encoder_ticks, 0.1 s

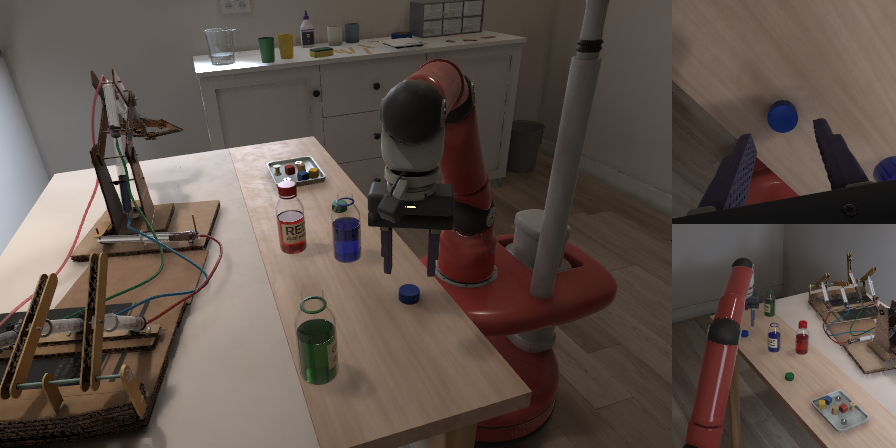R joints -33 25 25 62 -10 95 -7, 410 396 58, 0 0 -100, 88 -47 0, 50. Torso joints 189. Camera 657 916 443, -23 -85 -48, -96 29 -5
1669,2332,2333,2752,1933,3131,1969,50,189

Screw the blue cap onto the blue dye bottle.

1673,2329,2332,2775,1934,3110,1969,50,189
